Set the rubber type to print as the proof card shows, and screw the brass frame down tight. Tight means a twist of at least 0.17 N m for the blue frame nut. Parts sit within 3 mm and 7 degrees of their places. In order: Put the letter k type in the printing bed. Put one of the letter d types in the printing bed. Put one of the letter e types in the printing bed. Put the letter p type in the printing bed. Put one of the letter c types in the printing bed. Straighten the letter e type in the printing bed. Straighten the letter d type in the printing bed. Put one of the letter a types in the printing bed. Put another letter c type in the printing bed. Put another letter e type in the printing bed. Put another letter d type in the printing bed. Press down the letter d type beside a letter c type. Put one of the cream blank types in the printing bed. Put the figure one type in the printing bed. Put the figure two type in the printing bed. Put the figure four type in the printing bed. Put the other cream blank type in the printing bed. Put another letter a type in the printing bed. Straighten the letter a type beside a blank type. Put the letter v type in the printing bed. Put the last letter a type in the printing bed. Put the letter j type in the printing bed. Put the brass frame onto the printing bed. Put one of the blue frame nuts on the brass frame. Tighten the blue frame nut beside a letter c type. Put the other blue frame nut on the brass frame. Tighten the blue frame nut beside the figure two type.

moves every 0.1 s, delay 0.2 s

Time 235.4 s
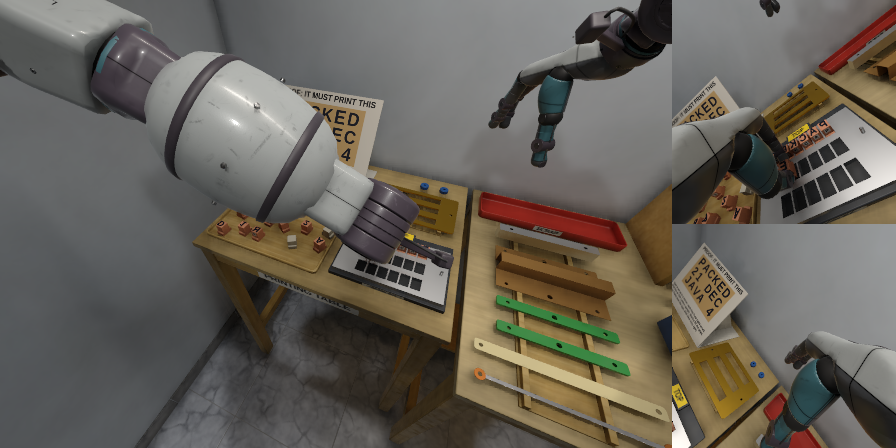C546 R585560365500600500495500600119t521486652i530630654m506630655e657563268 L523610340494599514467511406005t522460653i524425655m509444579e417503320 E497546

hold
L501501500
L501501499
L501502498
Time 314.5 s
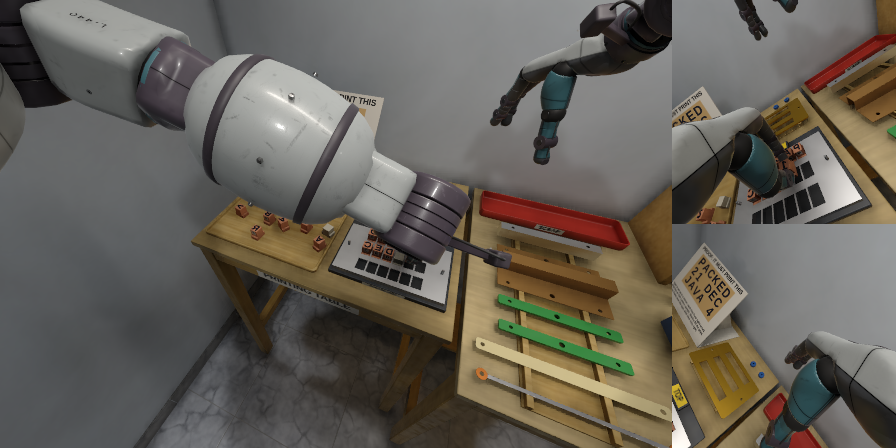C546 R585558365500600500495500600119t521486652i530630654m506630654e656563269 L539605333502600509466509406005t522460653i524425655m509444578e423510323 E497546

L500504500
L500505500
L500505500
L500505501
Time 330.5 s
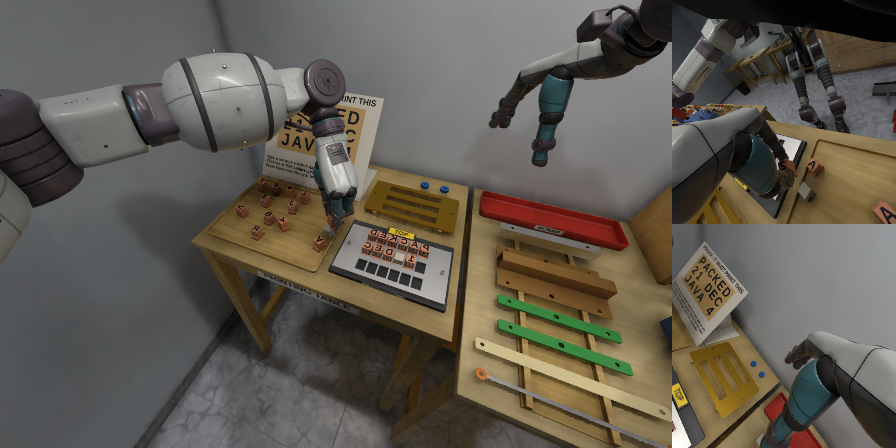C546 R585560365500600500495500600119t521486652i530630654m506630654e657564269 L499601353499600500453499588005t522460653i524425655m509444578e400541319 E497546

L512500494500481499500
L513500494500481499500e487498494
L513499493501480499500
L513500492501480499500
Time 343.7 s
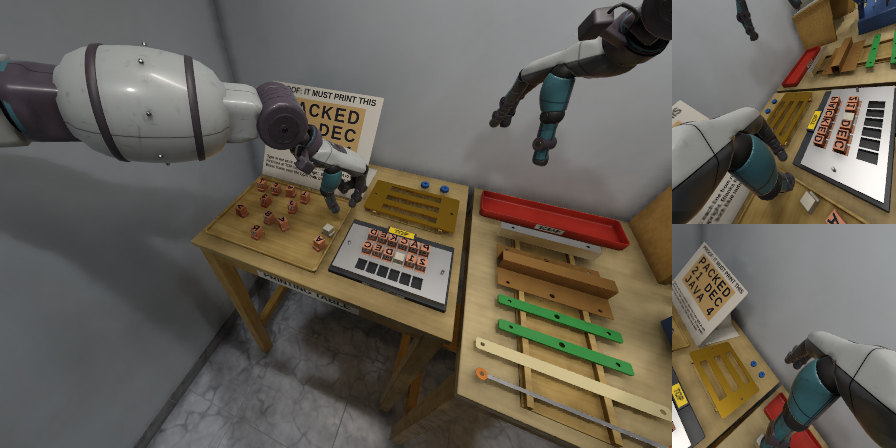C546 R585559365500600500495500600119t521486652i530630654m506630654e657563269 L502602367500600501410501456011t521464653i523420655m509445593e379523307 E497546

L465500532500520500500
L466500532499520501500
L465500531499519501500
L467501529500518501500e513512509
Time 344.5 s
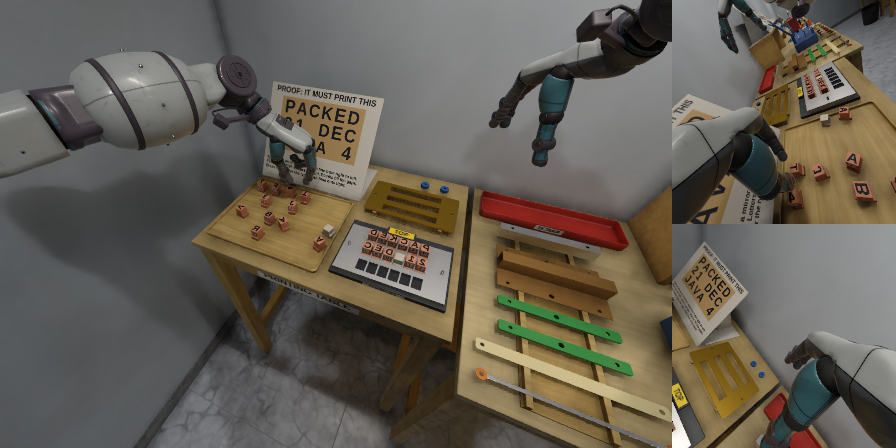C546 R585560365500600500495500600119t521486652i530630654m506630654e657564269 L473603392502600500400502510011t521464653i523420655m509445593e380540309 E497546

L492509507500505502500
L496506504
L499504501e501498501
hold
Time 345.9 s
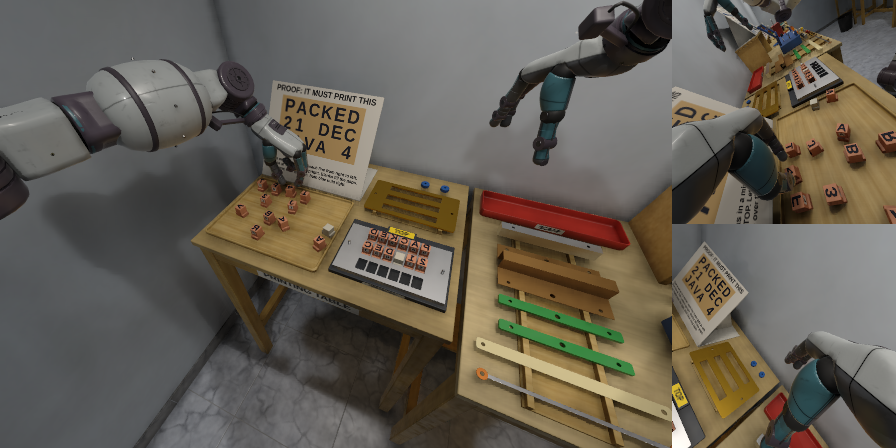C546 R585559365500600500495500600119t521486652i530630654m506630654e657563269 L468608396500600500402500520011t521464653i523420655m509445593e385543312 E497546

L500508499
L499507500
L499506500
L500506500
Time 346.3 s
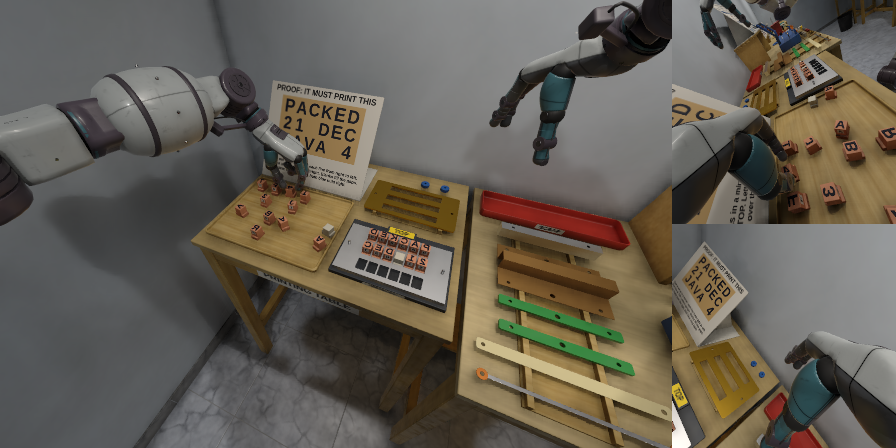C546 R585559365500600500495500600119t521486652i530630654m506630654e657563269 L468611396500600500402500520011t521464653i523420655m509445593e385545311 E497546

L500505501
L499503501
L499502500
hold
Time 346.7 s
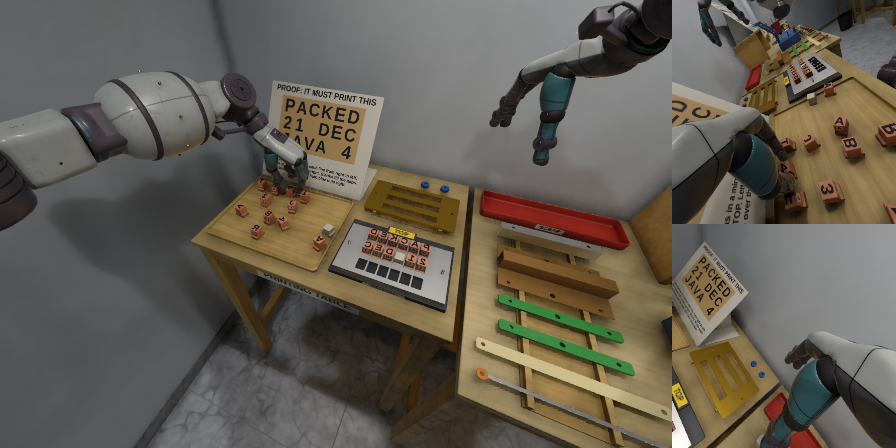C546 R585559365500600500495500600119t521486652i530630654m506630654e657563269 L468613396500600500402500520011t521464653i523420655m509445593e386547312 E497546

hold
Lt500498500i500502500
Lt500495500i500505500
Lt500495500i501505500
Lt500495500i501505500
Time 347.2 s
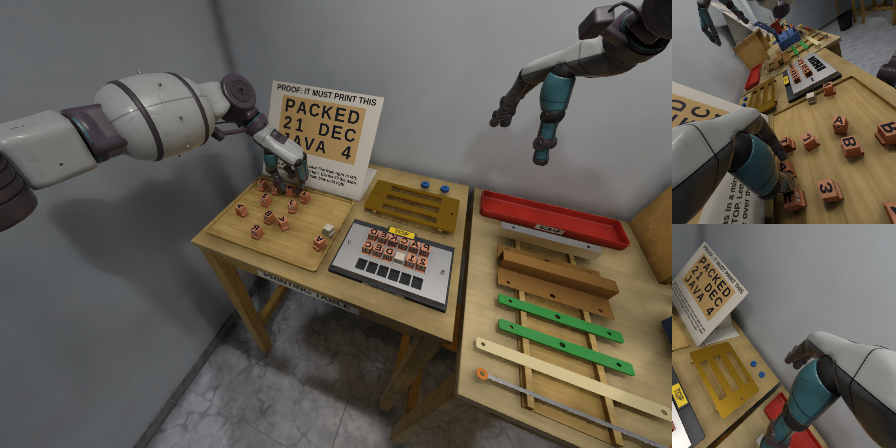C546 R585559365500600500495500600119t521486652i530630654m506630654e657563269 L468614396500600500402500520009t521463653i523421655m509445593e385547311 E497546

Lt500497499i500503499
Lt501492497i501508497m500500497
Lt501487496i502513496m500501496
Lt501486496i502514496m500500496
Lm500500496
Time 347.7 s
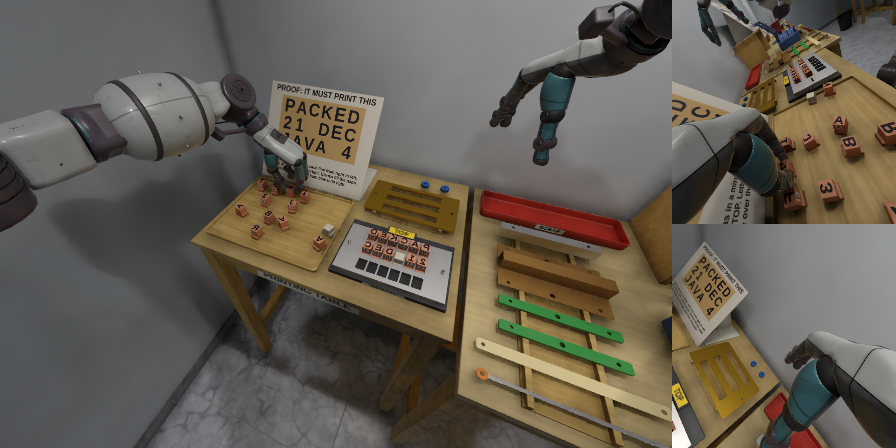C546 R585559365500600500495500600119t521486652i530630654m506630654e657563269 L468613396500600500402500520005t521460653i524424655m509445592e385547311 E497546

Lm500500496
Lt502486496m500500496
Lm500500496
hold
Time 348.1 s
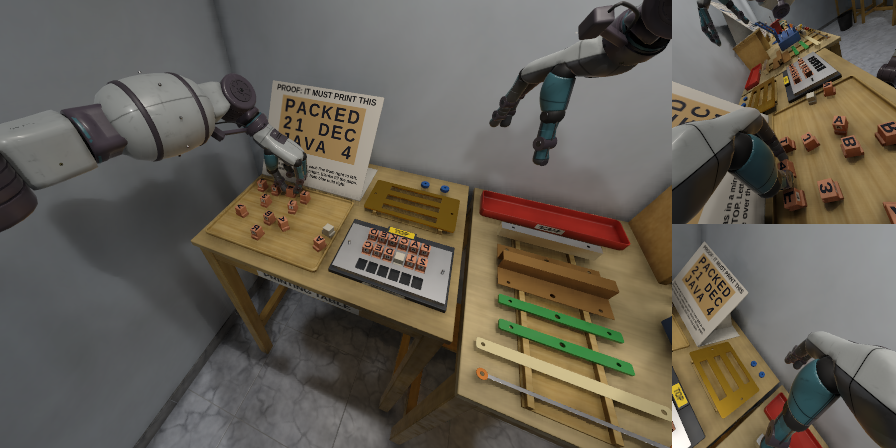C546 R585559365500600500495500600119t521486652i530630654m506630654e657563269 L468614396500600500402500520004t521460653i524425655m509445586e385547311 E497546

L500499500m500500496
L501497500
L501494500
L501491500m500499498e500492500
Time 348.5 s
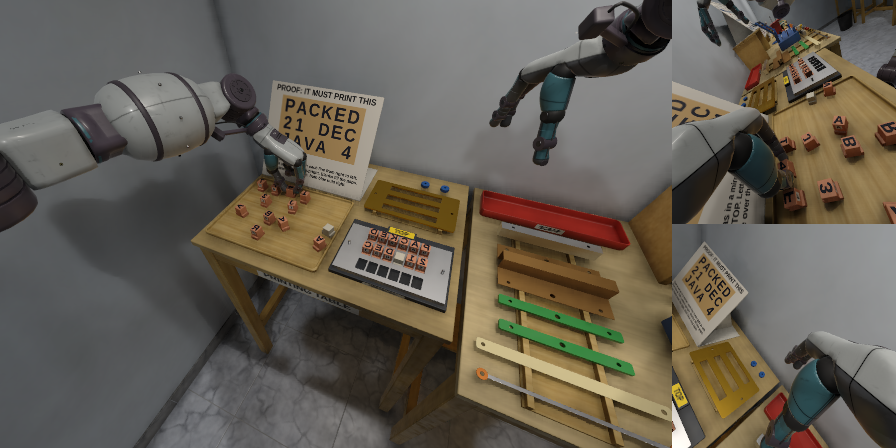C546 R585559365500600500495500600119t521486652i530630654m506630654e657563269 L468613396500600500402500520004t521460653i524425655m509445582e385547311 E497546

L500488500
L500484500
L500483500
L501483498500499500500
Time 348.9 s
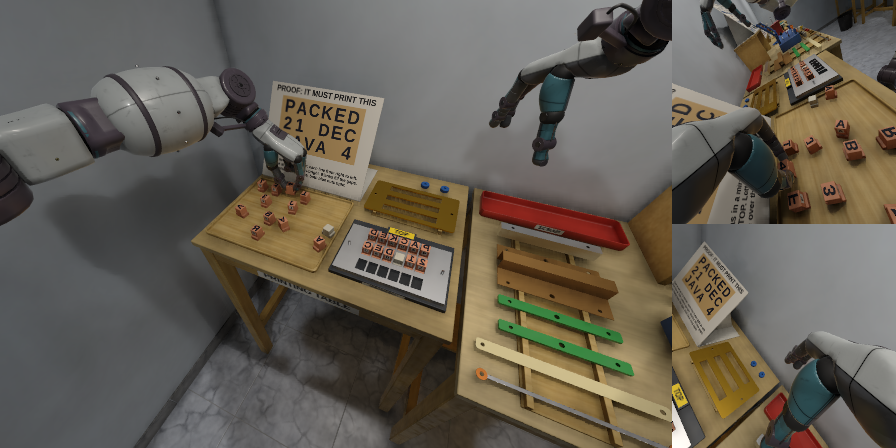C546 R585559365500600500495500600119t521486652i530630654m506630654e657563269 L468610396500600500402500520005t521460653i524425655m509444579e385545312 E497546

L503485495500497500500
L506487490500494500500e489490494
L509490486500491500500
L513494481500488500500
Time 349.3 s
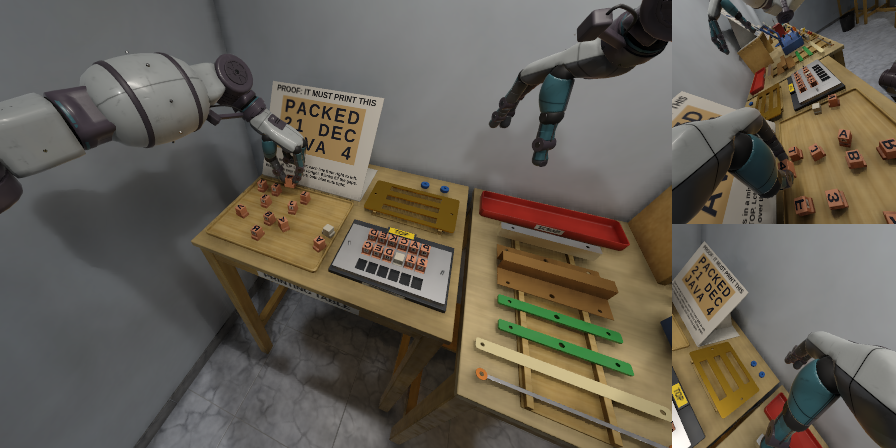C546 R585559365500600500495500600119t521486652i530630654m506630654e657564269 L469603395500600500402500518005t521460653i524425655m509444579e384542311 E497546

L517496477500485500500
L519498473500483499500e480488485
L519499471500481499500
L520500469500481499500
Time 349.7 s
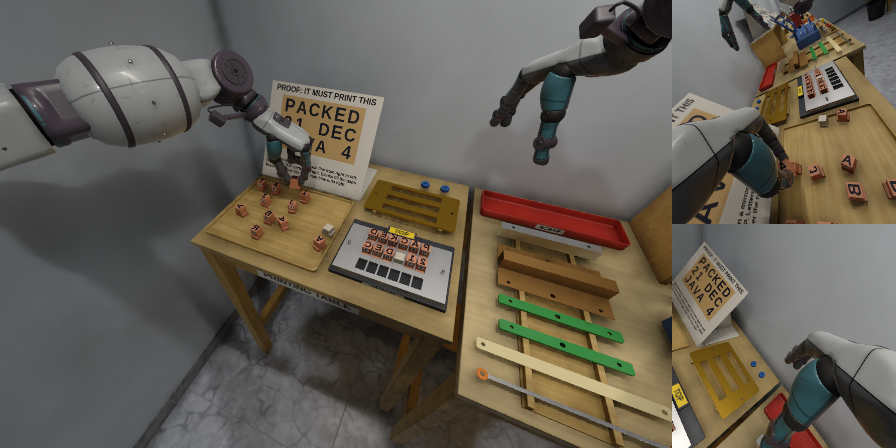C546 R585559365500600500495500600119t521486652i530630654m506630654e657563269 L474600388499600500400499500005t521459653i524425655m509444578e377537306 E497546

L521501468500481499500e487481488
L521501469500481499500
L522499469501480499500
L522500469500480499500
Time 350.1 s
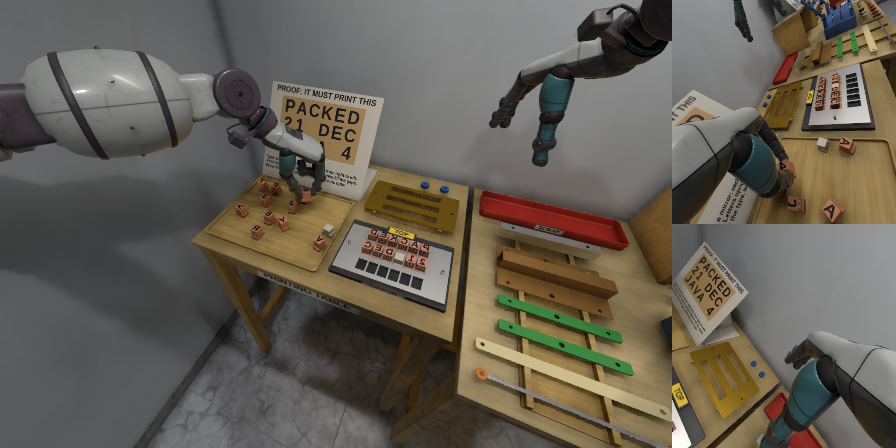C546 R585559365500600500495500600119t521486652i530630654m506630654e657564269 L482601375499600500404499473005t521459653i524425655m509444578e370531301 E497546

L522498471500481499500e503477499
L522500471501481500500
L522500471502480500500
L522501469502480499500
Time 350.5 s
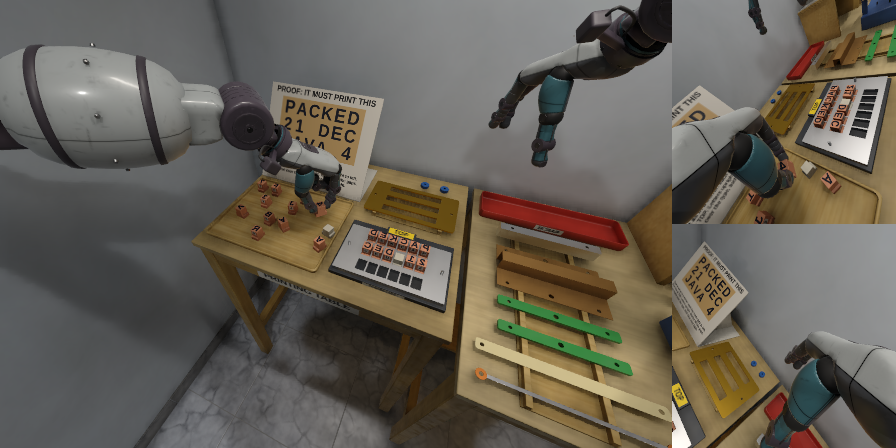C546 R585560365500600500495500600119t521486652i530630654m506630654e657564269 L492601362500600500416500446005t521459653i524425655m509444578e370521299 E497546

L521500469502480498500e510504509
L520500470502481498500
L520500471502481498500
L519500473502482498500
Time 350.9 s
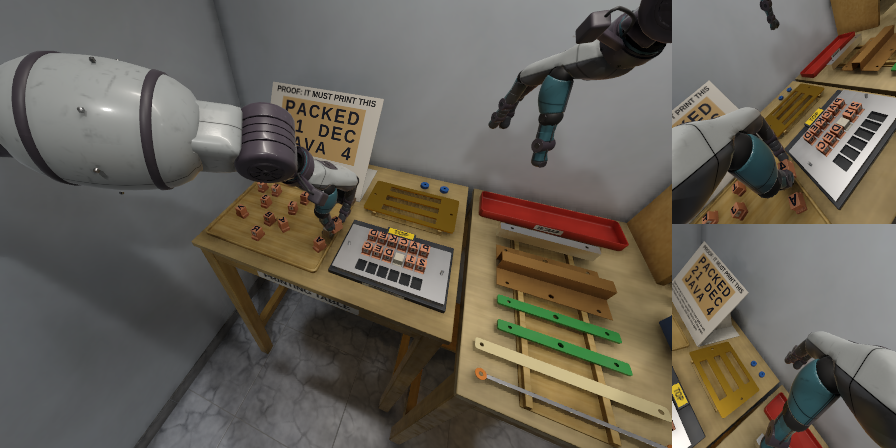C546 R585559365500600500495500600119t521486652i530630654m506630654e657564269 L501600349501600503435503424005t521459653i524425655m509444578e373520302 E497546

L518501474502483499500t503487496e525505519
L515502478502486499500
L512503482502489499500
L508507488501493499500
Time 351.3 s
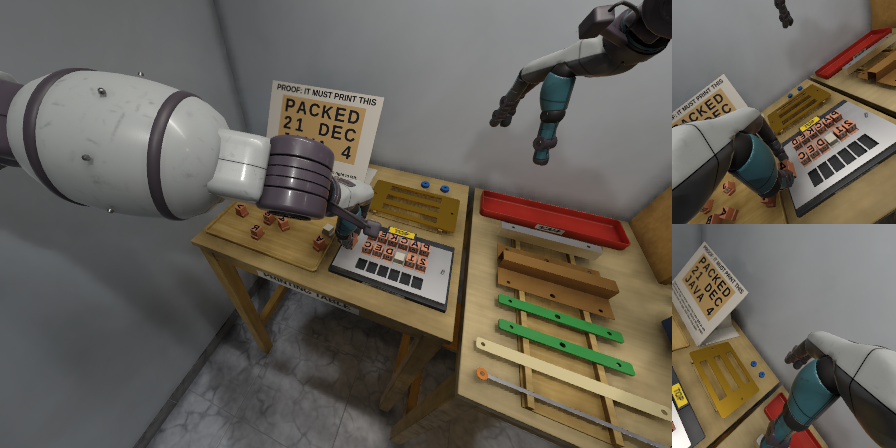C546 R585559365500600500495500600119t521486652i530630654m506630654e657563269 L509600338503600506457507410005t521459653i524425655m509444578e382523308 E497546

L505508492502496499500e511505507
L502507496
L501504498
L500502500
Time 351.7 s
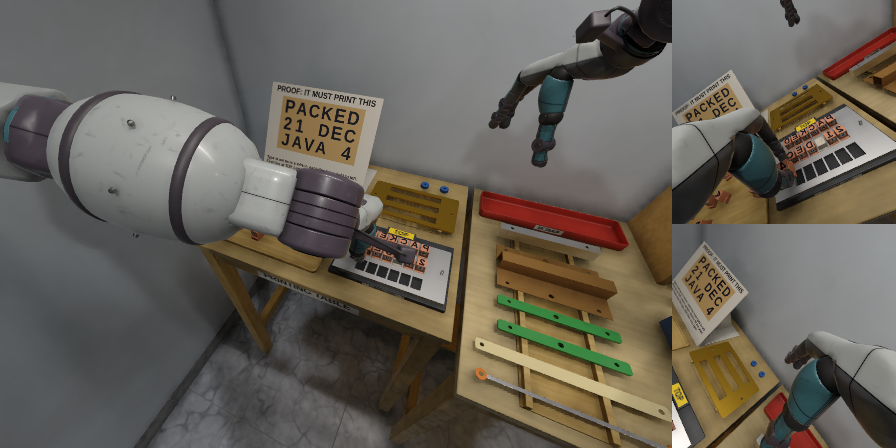C546 R585560365500600500495500600119t521486652i530630654m506630654e657564269 L512603332504599509468510406005t522459653i524425655m509444578e388526313 E497546

hold
hold
hold
L500501500500500501500
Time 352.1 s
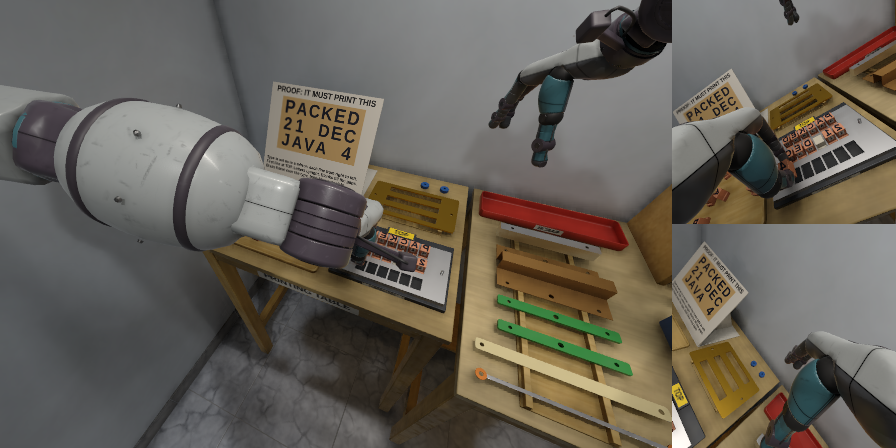C546 R585560365500600500495500600119t521486652i530630654m506630654e657564269 L513604332504599510468511406005t522459653i524425655m509444578e389527313 E497546

L501502501500500502500
L502503502499500502500
L503503502499500502500
L502503502500500502500
L501503501
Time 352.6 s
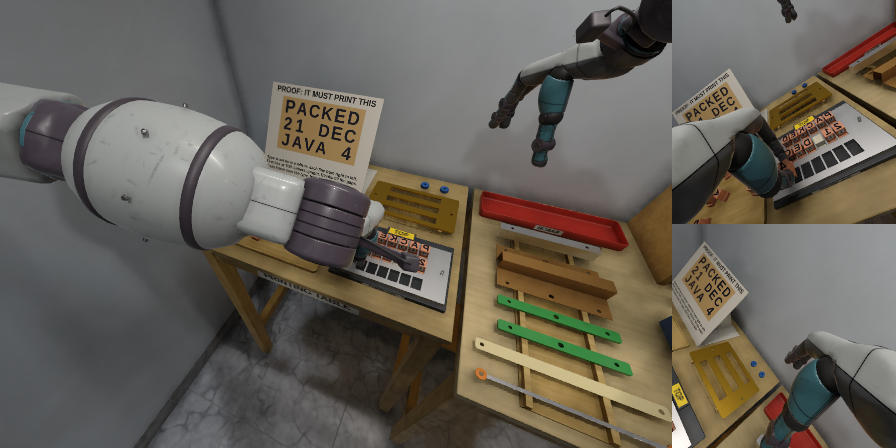C546 R585560365500600500495500600119t521486652i530630654m506630654e657564269 L513605332502600510468510406005t522459653i524425655m509444578e390527314 E497546

L501504500
L500505500
L500505500
L500505500
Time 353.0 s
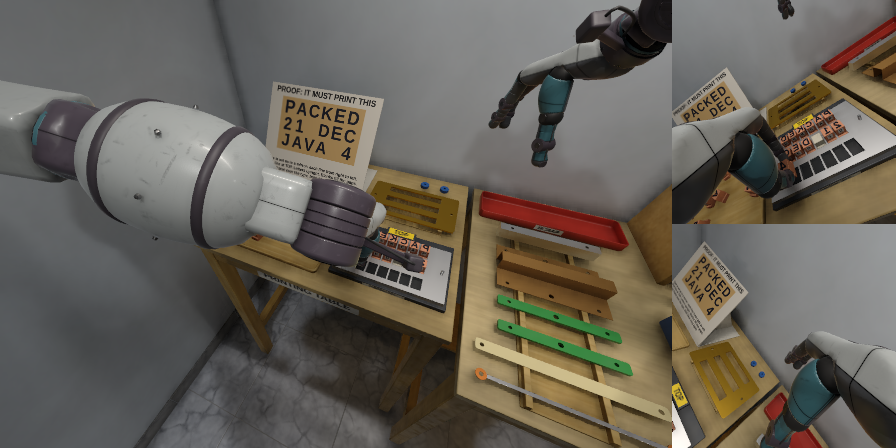C546 R585560365500600500495500600119t521486652i530630654m506630654e657564269 L513606333500600510468509406005t522459653i524425655m509444578e392527315 E497546

L500504500
L500504500
L500504500
L500504500
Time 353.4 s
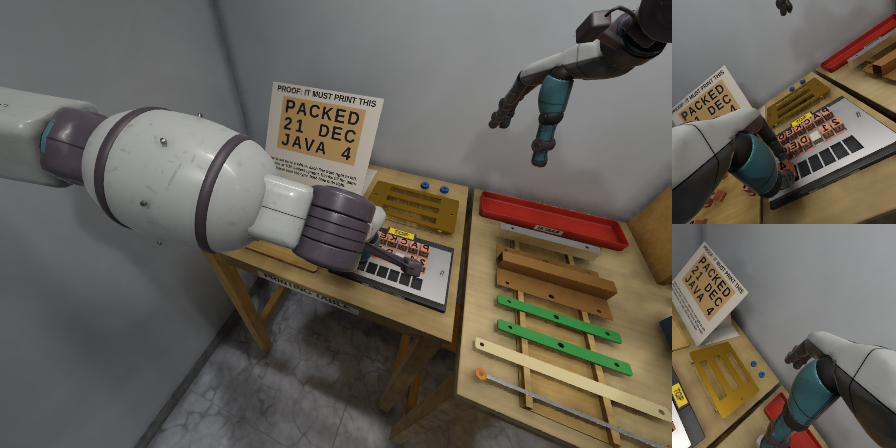C546 R585560365500600500495500600119t521486652i530630654m506630654e657564269 L513608333500600509468509406005t522459653i524425655m509444578e392529315 E497546

L500503500
L500502500
hold
L500502500
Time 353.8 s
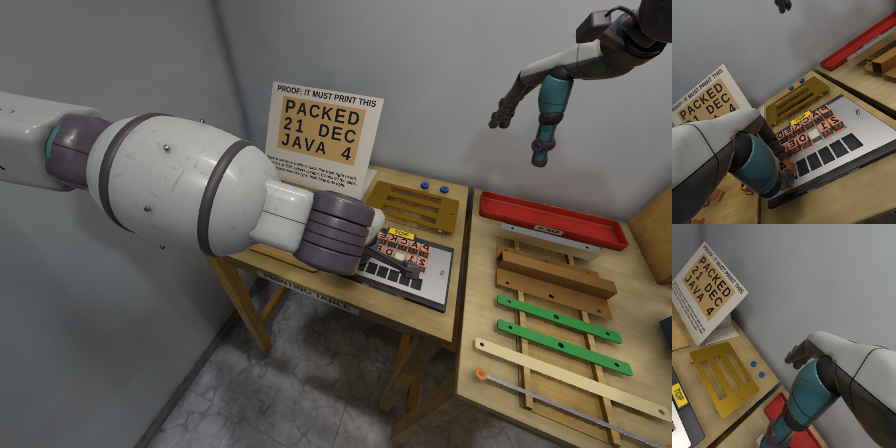C546 R585560365500600500495500600119t521486652i530630654m506630654e657564269 L513610333500600510468509406005t522459653i524425655m509444578e392530315 E497546

Le500497501
Re500500500 L500500500e500500500
L500500501
hold
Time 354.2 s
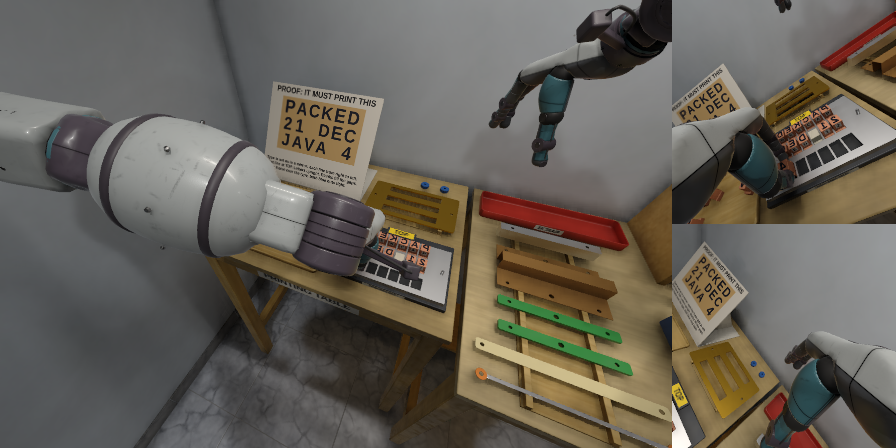C546 R585559365500600500495500600119t521486652i530630654m506630654e657563269 L513609333501600510468509406005t522459653i524425655m509444578e392529316 E497546

hold
hold
hold
hold
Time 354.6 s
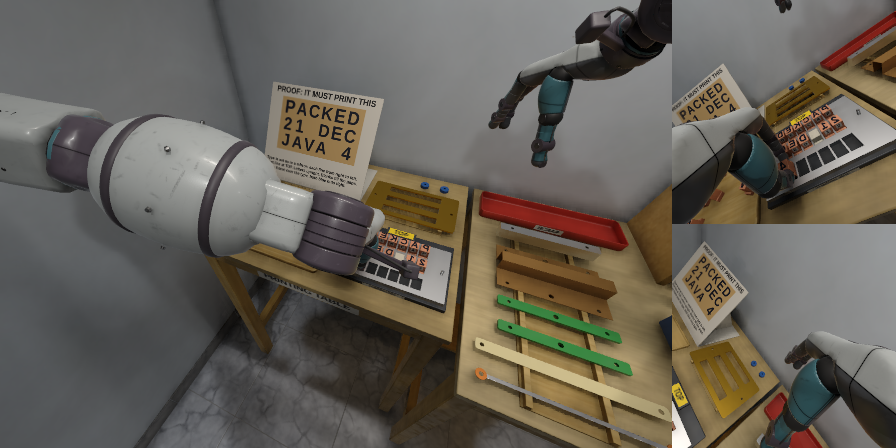C546 R585560365500600500495500600119t521486652i530630654m506630654e657564269 L513610333500600510468509406005t522459653i524425655m509444578e392530315 E497546

hold
L500499499
hold
L500499498
L500500499
L500501499
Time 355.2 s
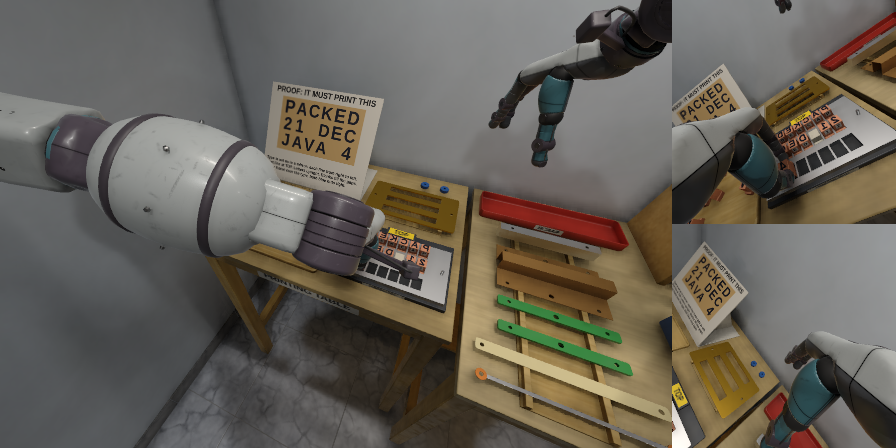C546 R585560365500600500495500600119t521486652i530630654m506630654e657564269 L513610333500600510468509406005t522459653i524425655m509444578e392530315 E497546

hold
L500501500
L500501500
hold
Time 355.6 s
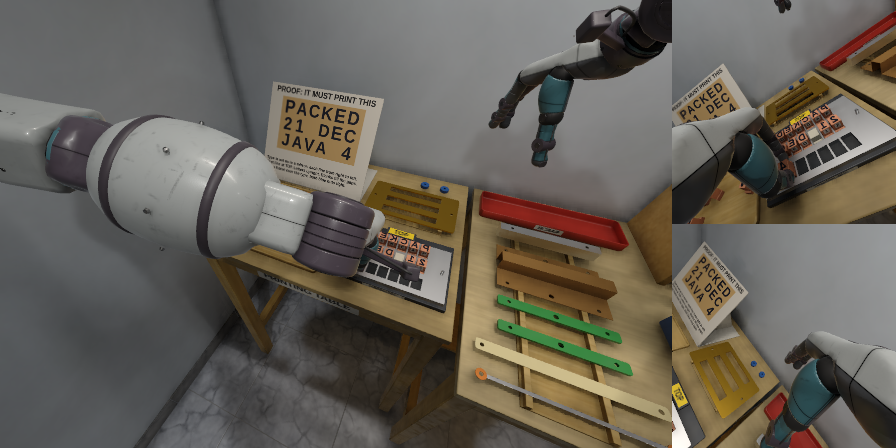C546 R585560365500600500495500600119t521486652i530630654m506630654e657564269 L513610332500600510468509406005t522459653i524425655m509444578e392531315 E497546

L500501499
L500501500499500500500
L500501500
L500501500499500501500
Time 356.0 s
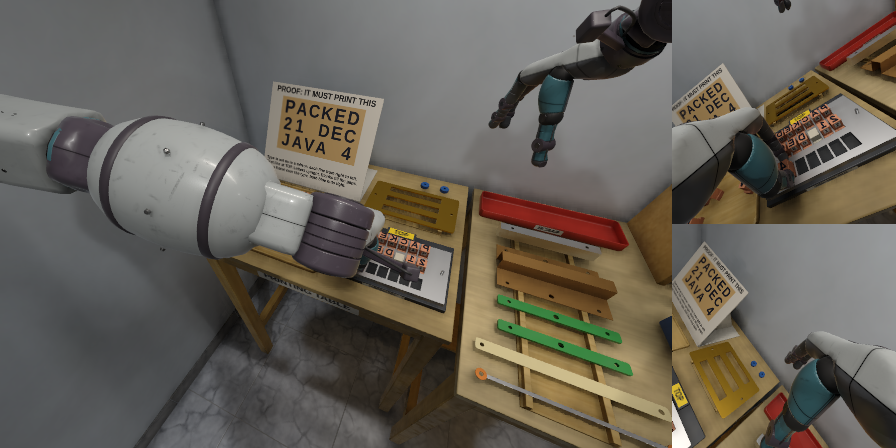C546 R585560365500600500495500600119t521486652i530630654m506630654e657564269 L513610332500600510468509406005t522459653i524425655m509444578e392531315 E497546

L500501500498500501500
L500502501
Lt501487497
hold
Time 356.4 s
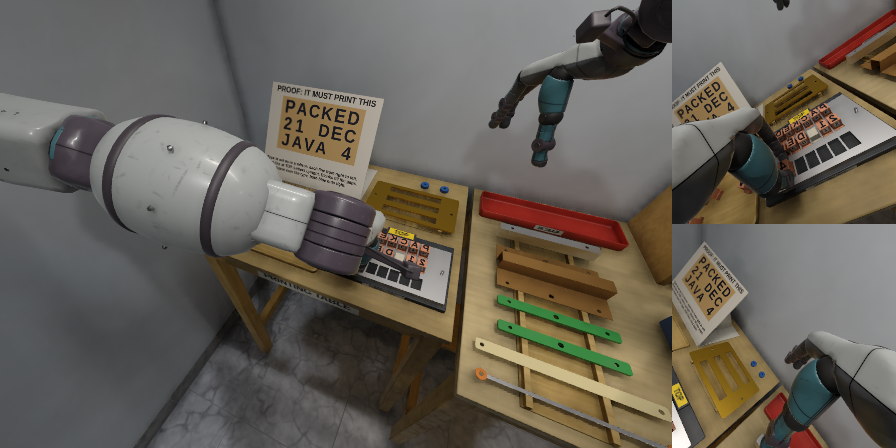C546 R585560365500600500495500600119t521486652i530630654m506630654e657564269 L513611332500600508468507406004t522459653i524425655m509444578e392531316 E497546

hold
hold
Lt501491497i502510497
Lt500497499i500503499
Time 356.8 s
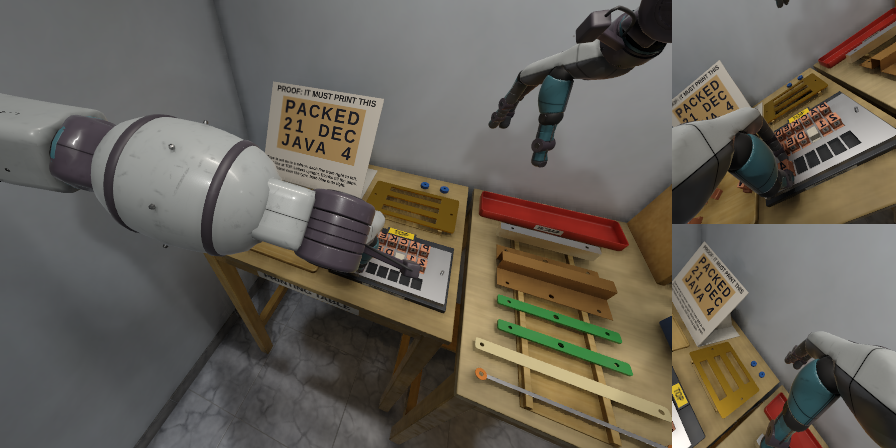C546 R585560365500600500495500600119t521486652i530630654m506630654e657564269 L513611333500600507468507406005t522459653i524425655m509444578e392531316 E497546

Lt500501500i500499500
hold
Lt500501500i500499500
hold
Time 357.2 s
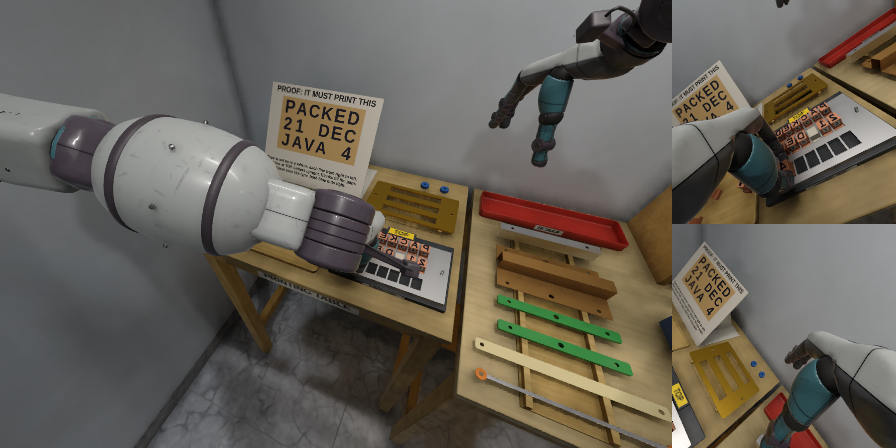C546 R585560365500600500495500600119t521486652i530630654m506630654e657564269 L513611333500600507468507406006t521461653i524424655m509444578e392531316 E497546

Lt500503500i499497500
hold
Li500498500m500500502
Lm500501506
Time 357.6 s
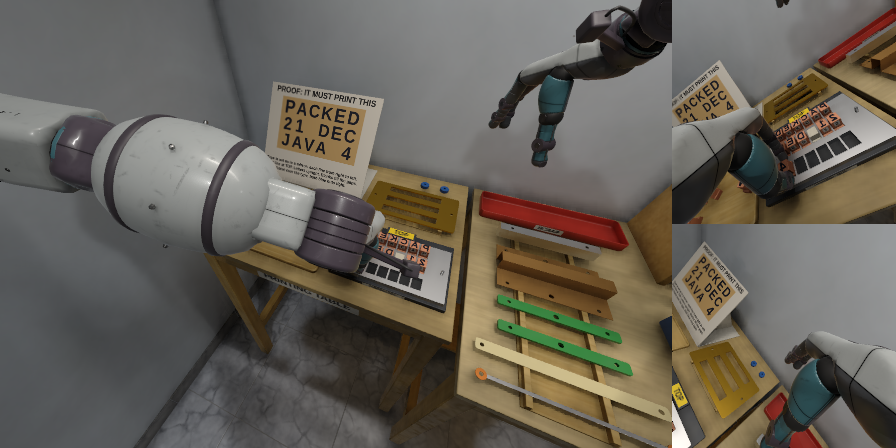C546 R585560365500600500495500600119t521486652i530630654m506630654e657564269 L513611333499600507468507406009t521462653i523422655m509444578e392531316 E497546

Lm500501505
Lm500501509
Lm500499505
Lm499499505
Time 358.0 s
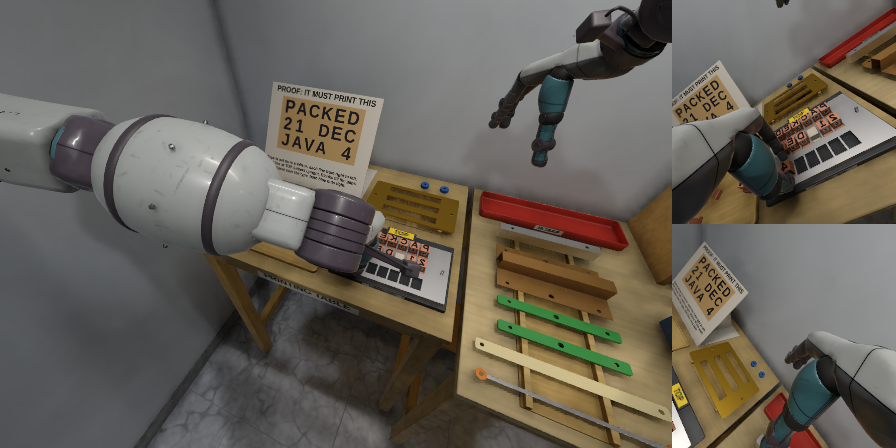C546 R585560365500600500495500600119t521486652i530630654m506630654e657564269 L513611333500600507468507406011t521464653i523420655m509445583e392531316 E497546

hold
Lm500500503
L500499500
L500497500m500500502
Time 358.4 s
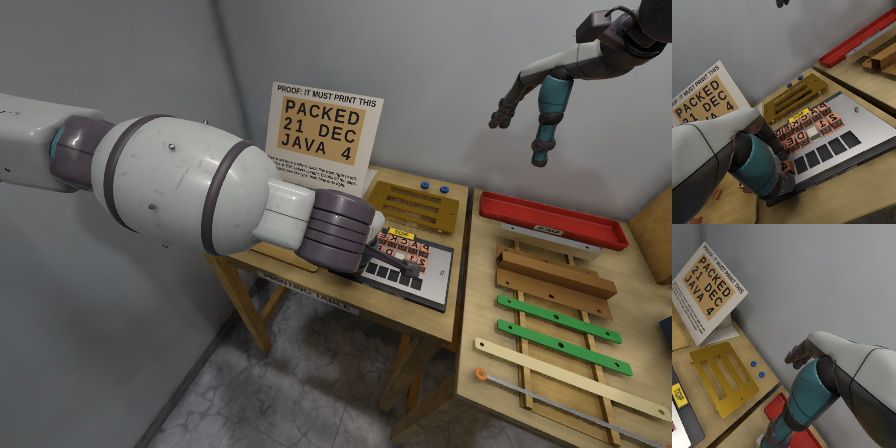C546 R585560365500600500495500600119t521486652i530630654m506630654e657564269 L513611333499600507468507406012t521464653i523420655m508445590e392531316 E497546

L500495500m500501501
L500494500m500501501
L500492500498500500500
L500490501497500500500
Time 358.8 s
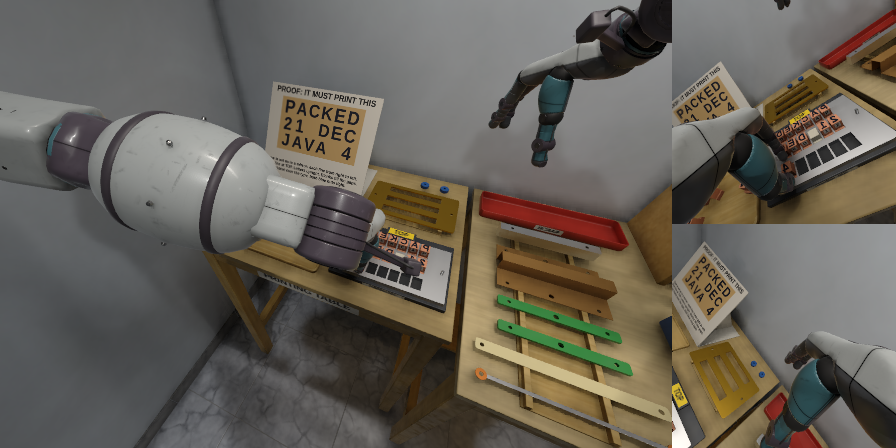C546 R585560365500600500495500600119t521486652i530630654m506630654e657564269 L513610333500600507468507406011t521464653i523420655m509446592e392530315 E497546

L500486502496499500500e498487498
L499484503496497500500t500502500i499499500
L497487505497494500500i499498500
L495493506498491500500t500502500
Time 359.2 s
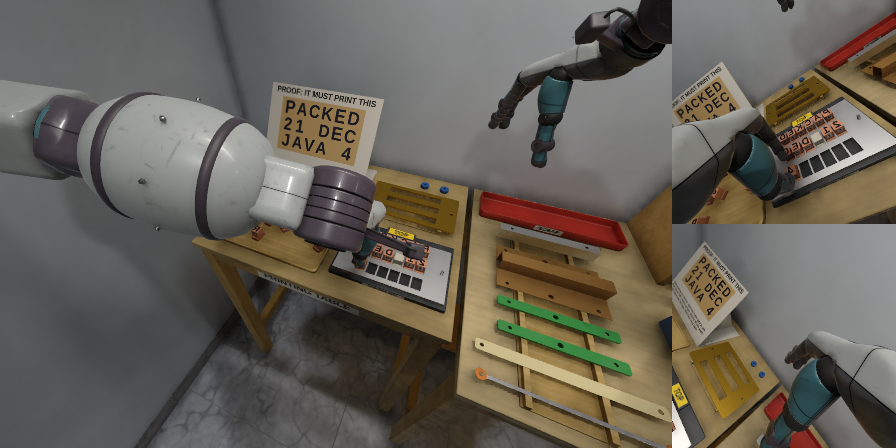C546 R585560365500600500495500600119t521486652i530630654m506630654e657564269 L513605333500600503469502405011t521464653i523420655m509446593e392528315 E497546

L493497509499488499500e504497501
L492499511499485500500
L491500512500482500500
L491500513500481500500
